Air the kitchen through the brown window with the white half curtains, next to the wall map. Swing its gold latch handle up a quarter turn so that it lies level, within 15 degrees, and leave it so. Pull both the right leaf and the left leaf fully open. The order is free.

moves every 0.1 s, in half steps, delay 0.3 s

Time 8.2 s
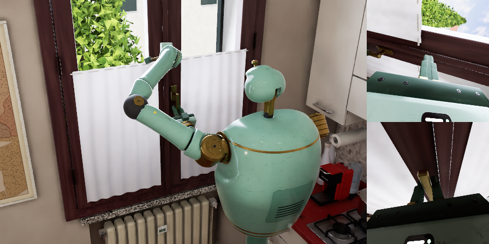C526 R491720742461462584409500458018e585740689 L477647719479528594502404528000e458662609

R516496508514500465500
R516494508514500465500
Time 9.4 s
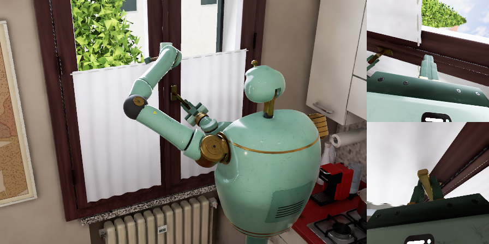C526 R502716746438474574435570470018e608732711 L477647719479527594502404528000e458662609

R508476503521494469500e526442528
R506476502521492471500
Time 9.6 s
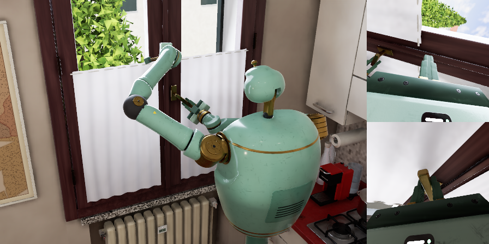C526 R503714747434478572445579474018e611728714 L477647719479527594502404528000e458662609

R504476499521490471500
R503474499521488471500
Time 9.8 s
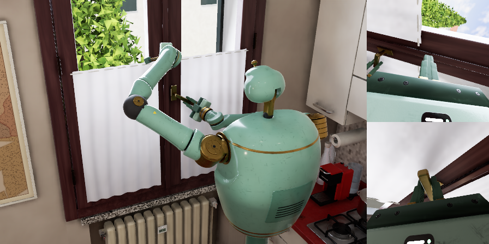C526 R505712748430483569459589480018e614722717 L477647719479527594502404528000e458662609

R501474498518486472500
R499476497515484474500
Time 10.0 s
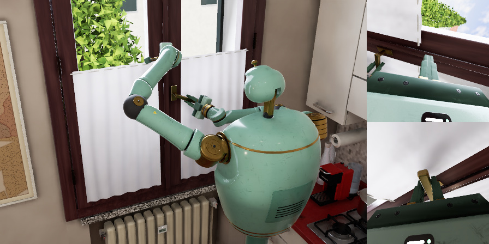C526 R505710748427485567467593485018e617716720 L477647719479527594502404528000e458662609

R498476495515482474500
R496476494513482475500
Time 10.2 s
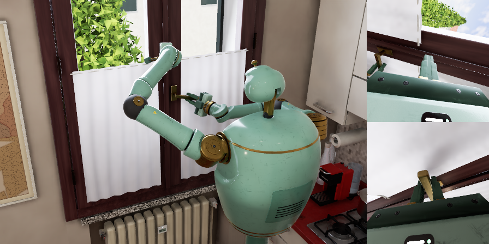C526 R506708748422491562482598492018e620709721 L477647719479527594502404528000e458662609

R496480494508486482500e516444501
R498486495505490491500e506468500
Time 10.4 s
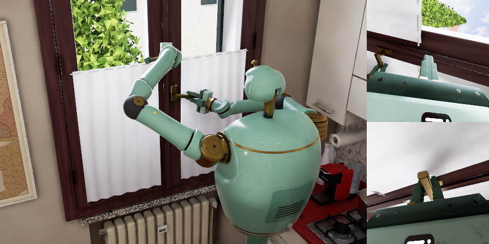C526 R506706748419495558491599496017e622702722 L477647719479527594502404528000e458662609

Re506488500
hold
